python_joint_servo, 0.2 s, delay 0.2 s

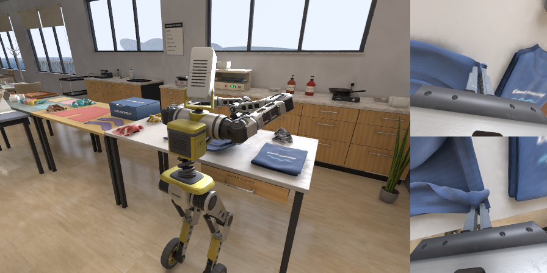R joints 116 31 -106 128 -74 80 88, 301 -98 936, 1 -9 -100, 8 -99 9, 7. L joints 96 -5 -93 53 -81 86 62, 517 -74 936, 1 -9 -100, 7 -99 9, 7. Torso joints 350. Base. Camera -812 -612 1448, 77 52 -37, 56 -83 1
right.servo_j([2.019, 0.538, -1.856, 2.241, -1.294, 1.399, 1.533])
right.gripper.move(0.007)
left.servo_j([1.679, -0.084, -1.614, 0.920, -1.413, 1.508, 1.075])
left.gripper.move(0.007)
torso.move(0.350)
base.move(0.000, 0.000, 0.000)

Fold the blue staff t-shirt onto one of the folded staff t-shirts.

right.servo_j([2.129, 0.513, -1.779, 2.183, -1.142, 1.561, 1.497])
right.gripper.move(0.008)
left.servo_j([1.746, -0.062, -1.533, 0.911, -1.356, 1.533, 1.061])
left.gripper.move(0.008)
